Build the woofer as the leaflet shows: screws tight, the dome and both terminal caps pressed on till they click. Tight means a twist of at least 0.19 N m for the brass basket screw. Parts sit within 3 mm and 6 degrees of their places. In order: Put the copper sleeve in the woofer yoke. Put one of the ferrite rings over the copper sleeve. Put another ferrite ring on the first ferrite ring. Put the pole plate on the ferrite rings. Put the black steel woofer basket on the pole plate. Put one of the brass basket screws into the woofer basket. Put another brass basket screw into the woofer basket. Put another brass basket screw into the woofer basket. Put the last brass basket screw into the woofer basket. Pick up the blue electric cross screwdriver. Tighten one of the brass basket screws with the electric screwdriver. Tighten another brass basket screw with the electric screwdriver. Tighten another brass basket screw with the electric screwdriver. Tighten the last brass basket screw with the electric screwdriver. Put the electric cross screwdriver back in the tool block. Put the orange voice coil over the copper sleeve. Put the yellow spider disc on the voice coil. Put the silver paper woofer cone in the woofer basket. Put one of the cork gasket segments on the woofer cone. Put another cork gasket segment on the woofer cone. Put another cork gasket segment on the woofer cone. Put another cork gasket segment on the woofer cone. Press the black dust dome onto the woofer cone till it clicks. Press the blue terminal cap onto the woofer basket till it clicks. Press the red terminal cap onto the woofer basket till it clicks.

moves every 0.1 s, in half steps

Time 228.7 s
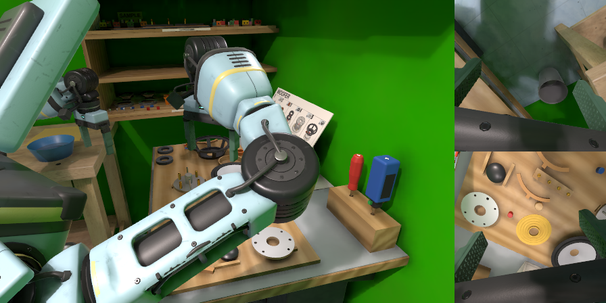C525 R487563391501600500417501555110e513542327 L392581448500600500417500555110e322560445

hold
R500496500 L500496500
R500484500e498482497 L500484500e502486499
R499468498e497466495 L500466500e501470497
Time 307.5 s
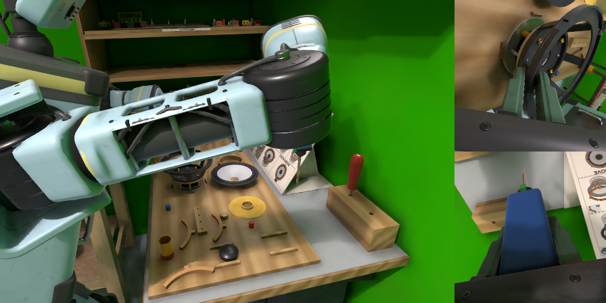C525 R543557410527596508474499597042e516515329 L458599469516570430516429432014e371554511

R407488549e493478536
R407490549e492480542
R406490547
R406488547499498498500
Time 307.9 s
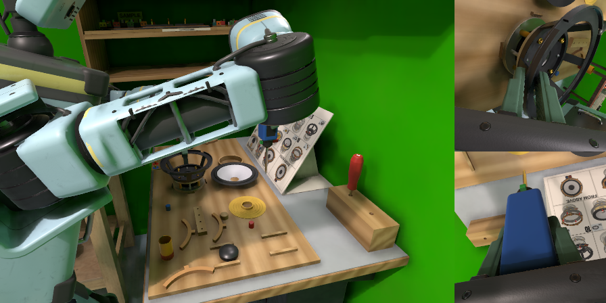C525 R523555420527596508474500597042e514511338 L458599469516570430516429432014e371554511

R406488547
R406488547500500500500
R407488549
R407490549
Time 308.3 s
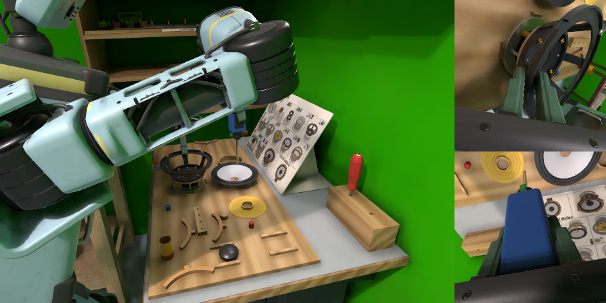C525 R503552431528596508474500596042e510507351 L458599469516570430516429432014e371554511

R406490547
R406490547e463478569
R406494547500500500500e459478567
R410504545
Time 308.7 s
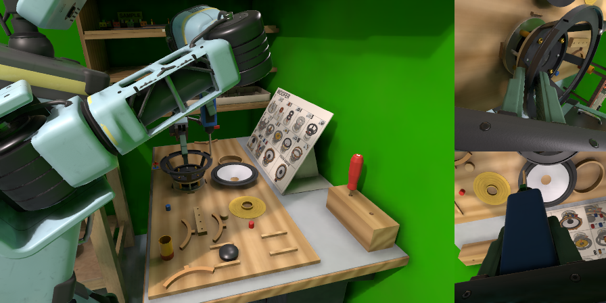C525 R482551441528596507474500597042e502504366 L458599469516570430516429432014e371554511

R424532538
R446560527500500500500
R473566514
R493554505
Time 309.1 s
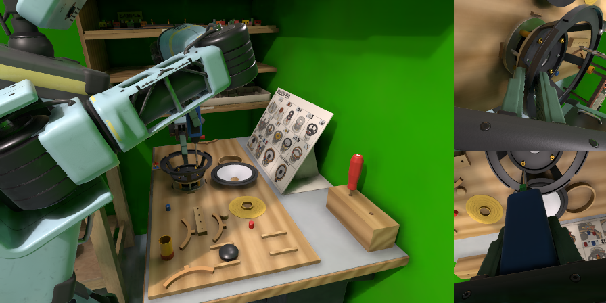C525 R473563446528596507474500597042e498507376 L458599469516570430516429432014e371554511

R500530500
hold
hold
R499500498
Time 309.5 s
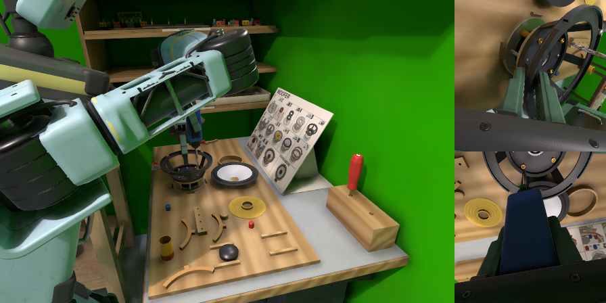C525 R473566446528596508474500597042e498510376 L458599469516570431516429432014e371554511

R498504497
R499514498
R500522500
R500526500
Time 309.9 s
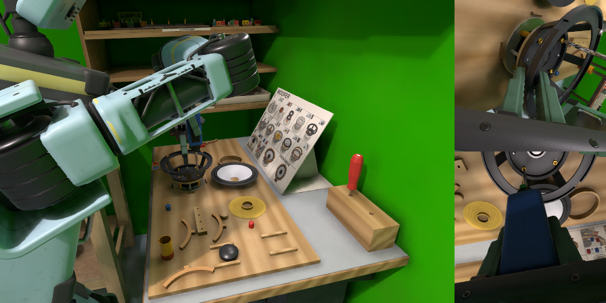C525 R472570446528596508474500597042e498511376 L458599469516570430516429432014e371554511

R499522498
R501518497
R502518499500500500500
R503520501
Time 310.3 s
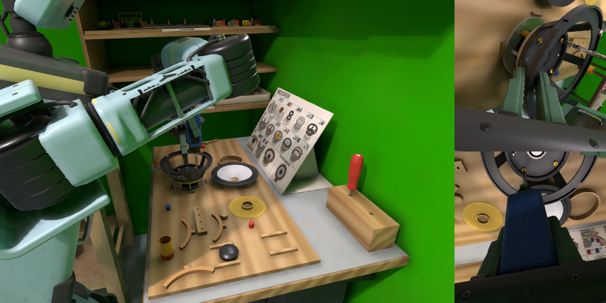C525 R472570446528596508474499597042e499512376 L458599469516570431516429432014e371554511

hold
hold
hold
hold
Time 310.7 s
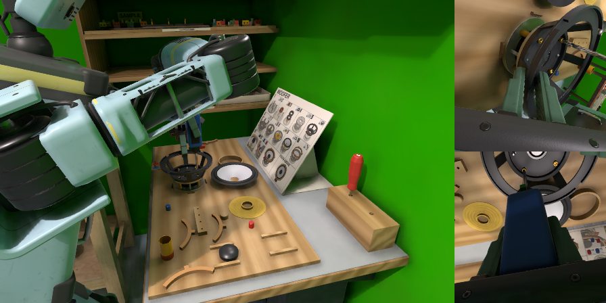C525 R472570446528596508474500597042e499512377 L458599469516570431516429432014e371554511

hold
hold
hold
R502520499
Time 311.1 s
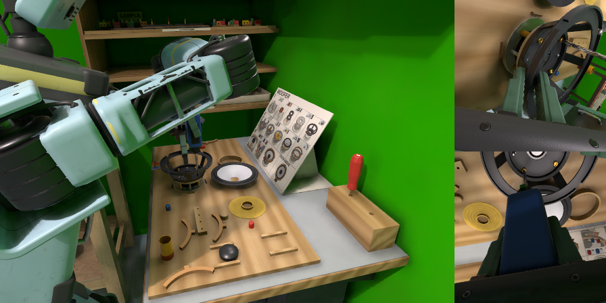C525 R472570446528596508474500597042e499512377 L458599469516570431516429432014e371554511

hold
hold
hold
hold
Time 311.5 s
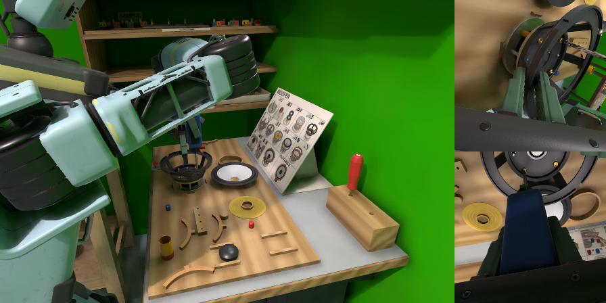C525 R472570446528596508474500597042e499512377 L458599469516570431516429432014e371554511

hold
hold
R503518501
hold
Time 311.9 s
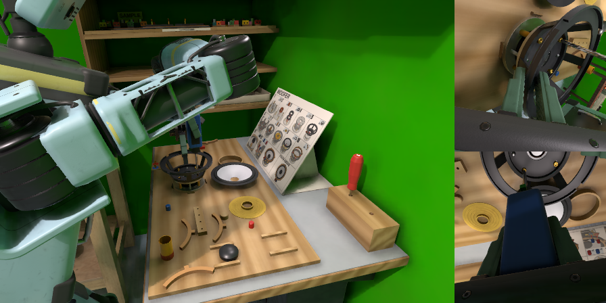C525 R472571446528596508474500597042e499512377 L458599468516570431516429432014e371554511

hold
R500518500
hold
hold
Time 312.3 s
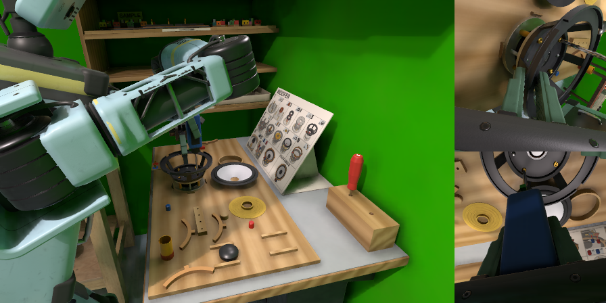C525 R472571446528596508474500597042e499512377 L458599468516570431516429432014e371554511

R503518501
hold
hold
hold
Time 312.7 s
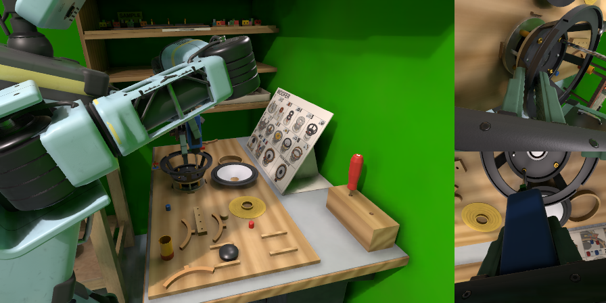C525 R472571446528596508472500596042e499512377 L458599468516570431516429432014e371554511

R502518499
hold
hold
hold
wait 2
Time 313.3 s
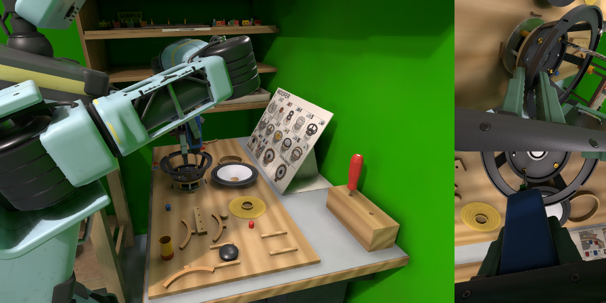C525 R472571446528596509472500596042e499512376 L458599468516570431516429432014e371554511

R503508501
R503500501
R502498499500500500500
R502496499500494500500
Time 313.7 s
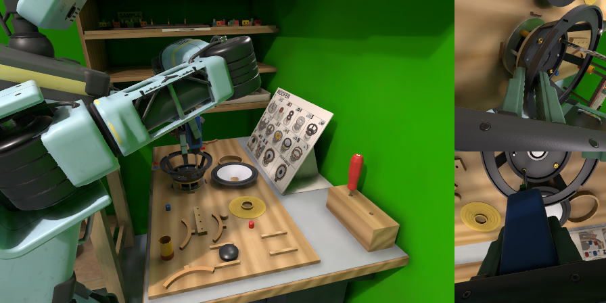C525 R472571446528596509471500596042e499512376 L458599469516570430516429432014e371554511

R501494502500492500500
R498488501500490500500
R488472508
R474460515500502500500
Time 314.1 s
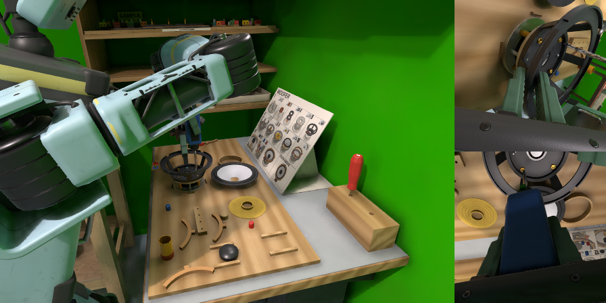C525 R471567447527596510466499594042e499511376 L458599469516570431516429431014e371554511

R443472534499508498500
R422496549499510498500
R424508548500510500500
R444506536500508500500
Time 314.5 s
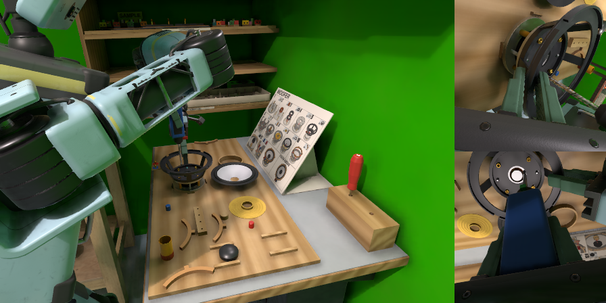C525 R456566456528596508473500596042e487510388 L458599469516570430516429432014e371554511

R471502518
hold
hold
hold
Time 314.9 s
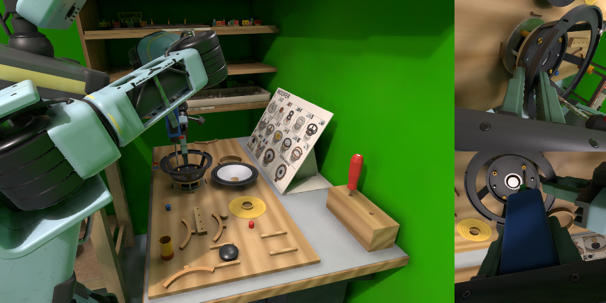C525 R454566457529596508474500597042e484510391 L458599469516570430516429432014e371554511

R502500499501500502500
R503504498
R503514498
R502526499
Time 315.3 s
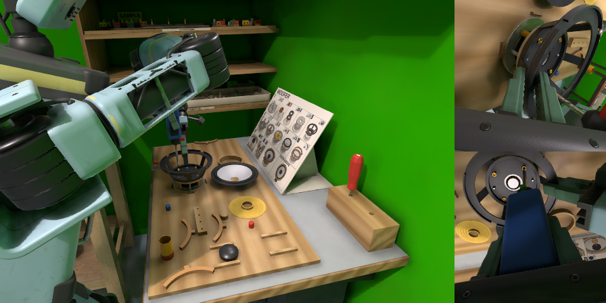C525 R454568457528596508474500597042e485511391 L458599469516570430516429432014e371554511

R500528500
R498522501
R500518500
hold
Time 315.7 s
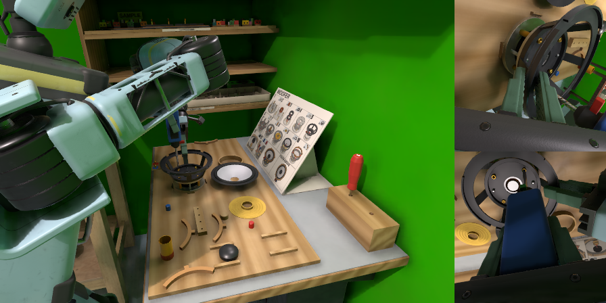C525 R454570457528596508474499597042e485512391 L458599469516570431516429432014e371554511

hold
hold
R502520499
hold
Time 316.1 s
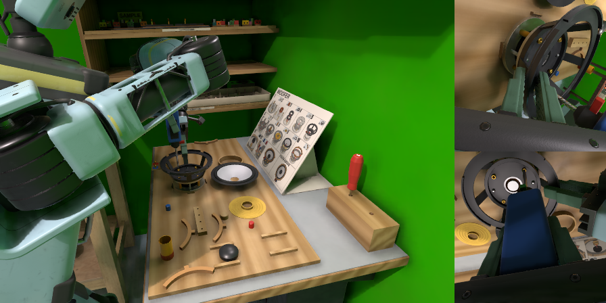C525 R454570457528596508474499597042e485512391 L458599469516570430516429432014e371554511

hold
R501520502
hold
hold
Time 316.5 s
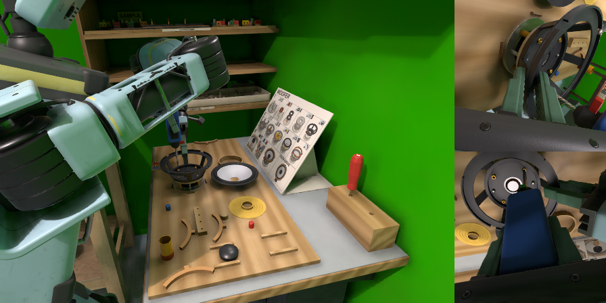C525 R454570457528596508474499597042e485512391 L458599469516570430516429432014e371554511

hold
hold
hold
hold
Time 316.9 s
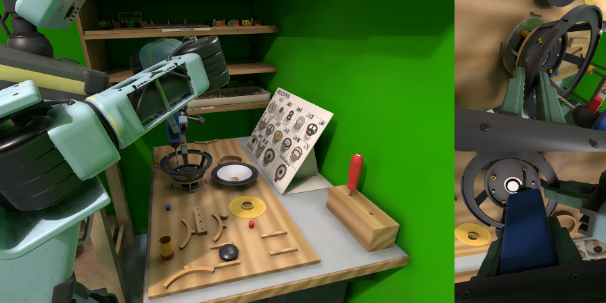C525 R454570457528596508474500597042e485512391 L458599469516570430516429432014e371554511

R502520499
hold
hold
hold
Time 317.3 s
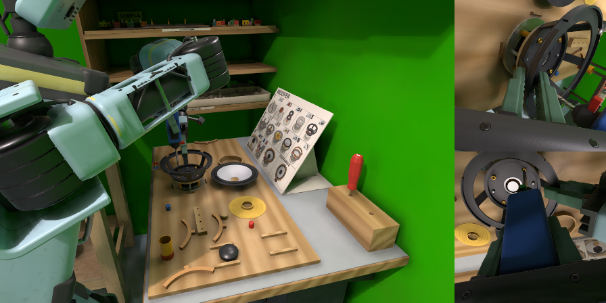C525 R454571457528596508474499597042e485512391 L458599469516570430516429432014e371554511

hold
hold
hold
R501518502
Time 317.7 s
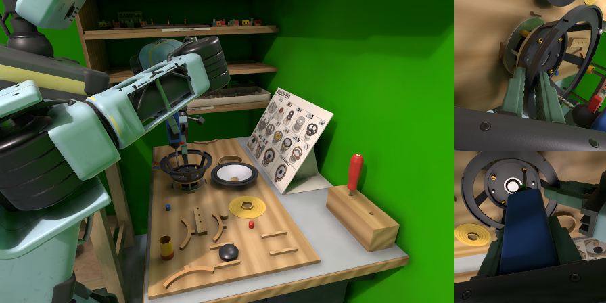C525 R454571457528596508474499597042e485513391 L458599469516570430516428432014e371554511

hold
R500518500
R502518499
hold
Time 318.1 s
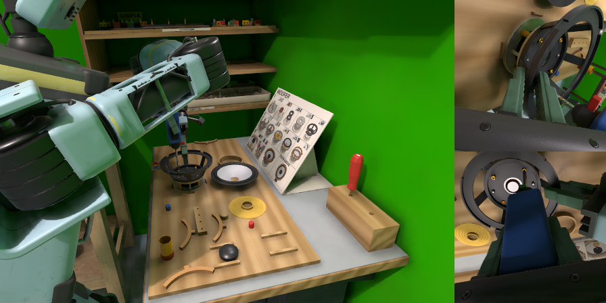C525 R454571457528596508473500596042e485513391 L458599469516570430516428432014e371554511

hold
hold
R500518500
hold
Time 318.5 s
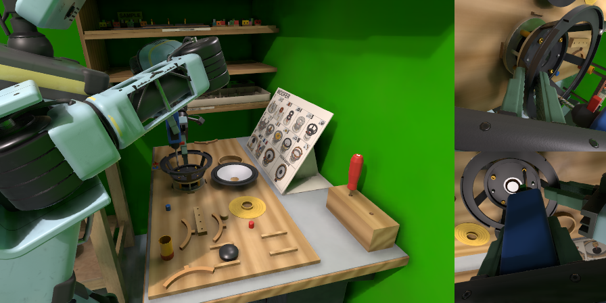C525 R454571457529595508473500596042e485513391 L458599469516570430516428432014e371554511

hold
hold
hold
hold
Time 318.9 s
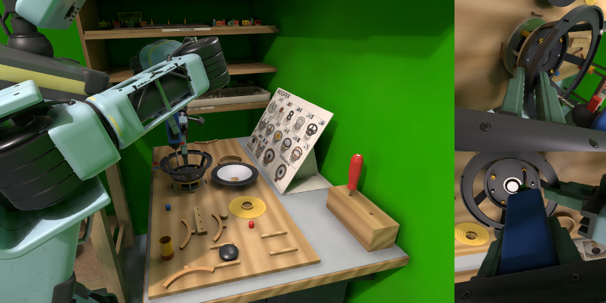C525 R454571457528595508472500596042e485513391 L458599469516570430516429432014e371554511

hold
R502508499
R502500499
R502498499501498502500
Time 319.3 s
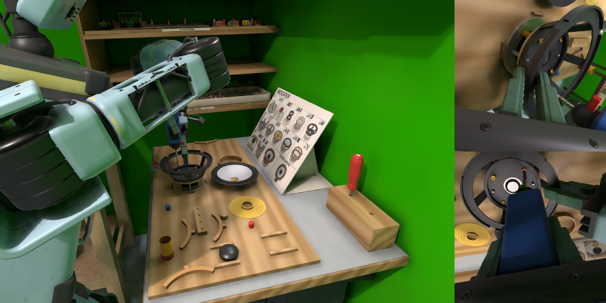C525 R454571457528596508473500596042e485513391 L458599469516570430516429432014e371554511

R500498500501492502500
R500496500500488500500
R500490500500490500500
R503472501
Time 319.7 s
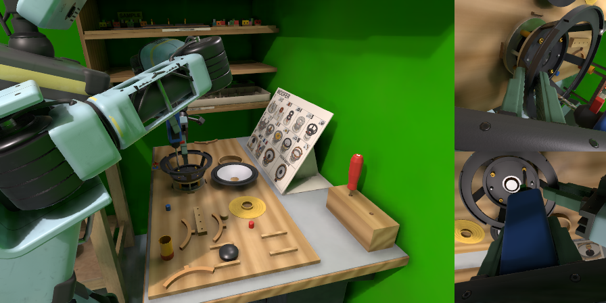C525 R454570457527596510466499594042e486512390 L458599469516570431516429432014e371554511

R511460502
R540472509500506500500
R567492517500512500500
R566504515499512498500
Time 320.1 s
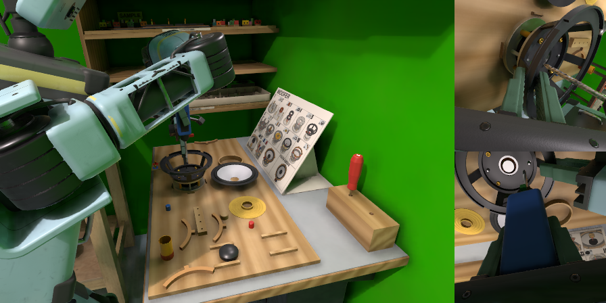C525 R464565460528596509472500596042e488511388 L458599469516570431516429432014e371554511

R547504512499508498500
R521502505
R506500501
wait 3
R501500497
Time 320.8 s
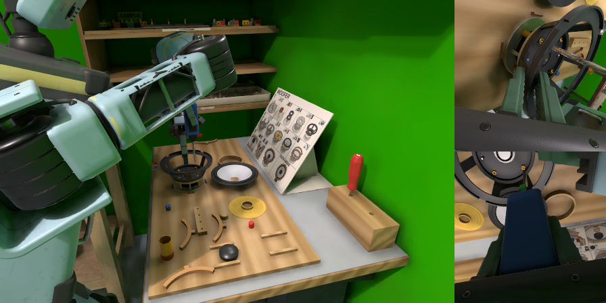C525 R469566461528596508474500596042e488512388 L458599469516570431515429432014e371554511

R501504497502500499500
R501514497
R501524497
R502526499e503510501
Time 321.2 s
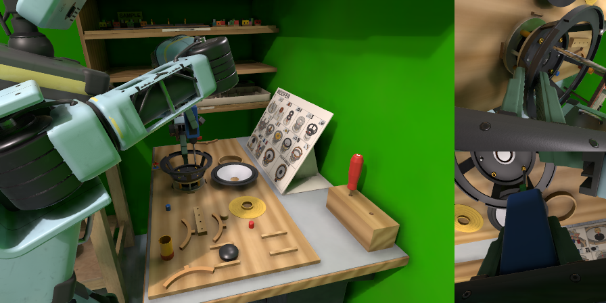C525 R469569460529595508474500596042e489513388 L458599469516570431516429432014e371554511

R500522500e499506503
R500518500e502504499
hold
R501520502
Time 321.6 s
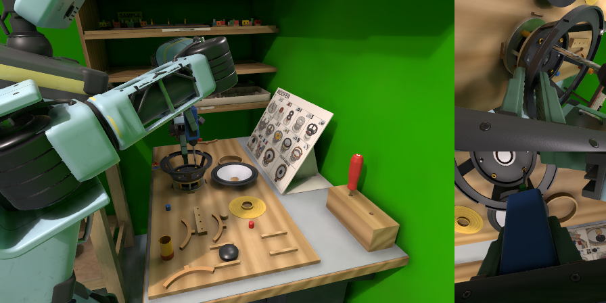C525 R469570460529595508474500596042e489513388 L458599469516570431515429431015e371554511

hold
hold
hold
hold
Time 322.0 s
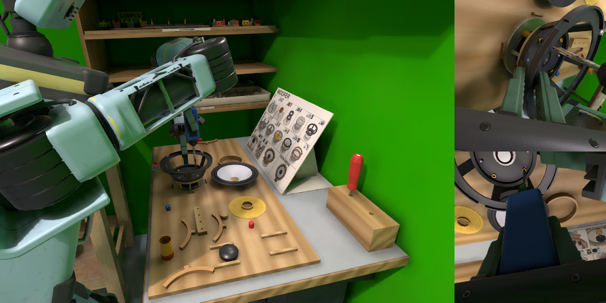C525 R469570460529595508474500597042e489513388 L458599469516570431516429432015e371554511

hold
R503520501
hold
hold
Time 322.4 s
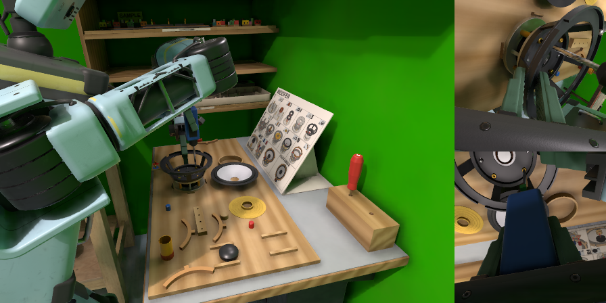C525 R469570460529595508474500596042e489513388 L458599469516570431516429432015e371554511

hold
hold
hold
R501520502
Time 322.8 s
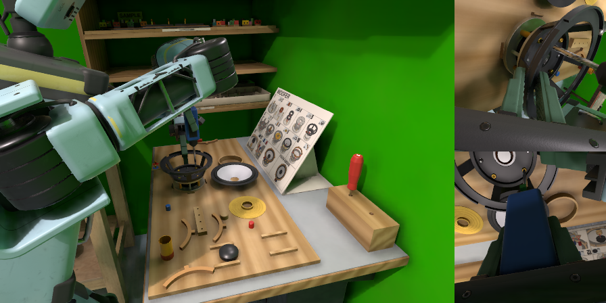C525 R469570460529595508474500596042e489513388 L458599469516570431516429432015e371554511

hold
hold
hold
hold
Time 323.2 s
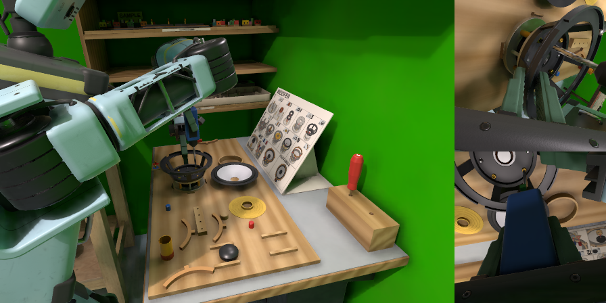C525 R469571460529595508474500596042e489513388 L458599469516570431516429432015e371554511

hold
hold
R502518499
hold
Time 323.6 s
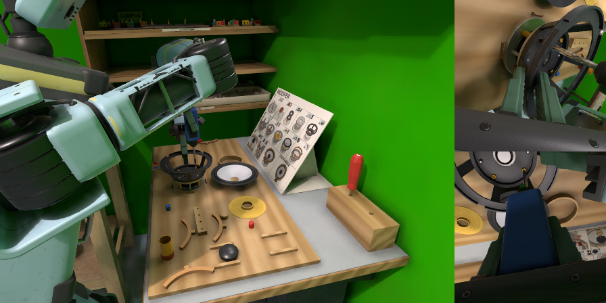C525 R469571460529595508474500596042e489513388 L458599469516570431516429432015e371554511

R501518502
R501518502
hold
hold
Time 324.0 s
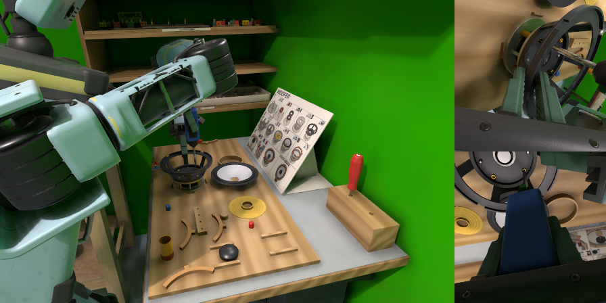C525 R469571460529595508473500596042e489513388 L458599469516570431516429432015e371554511

R502518499
hold
hold
R503518501
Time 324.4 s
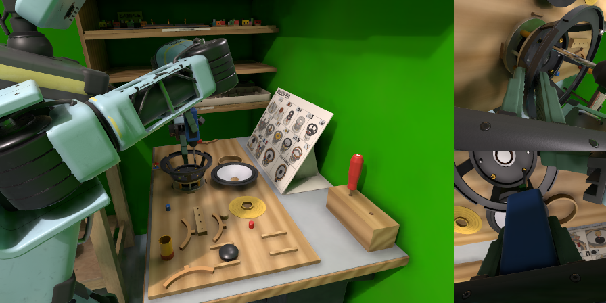C525 R469571460529595508472500596042e489513388 L458599469516570431516429432015e371554511

hold
hold
hold
hold
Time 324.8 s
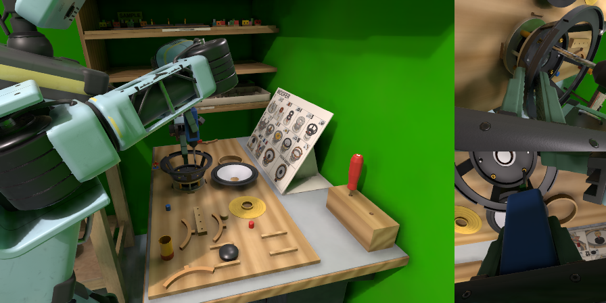C525 R469571460529595508472500596042e489513388 L458599469516570431516429432015e371554511

R502508499501504502500
R502500499501502502500
R501498502501498502500
R501498502501492502500
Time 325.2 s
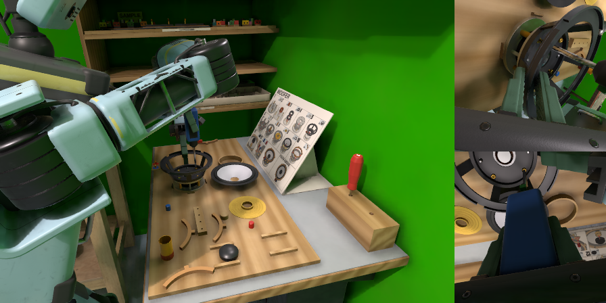C525 R469571460528596508472500596042e489514388 L458599469516570430516429432014e371554511

R500496500500490500500
R499490498502490499500
R493470490
R484456477500500500500
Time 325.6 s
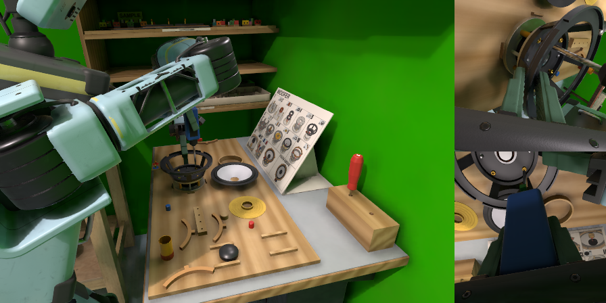C525 R469569460528595511466499594042e490512386 L458599469516570431516429432014e371554511

R464470447498508501500
R450496423498512501500
R452506426498510501500
R463506443498508501500
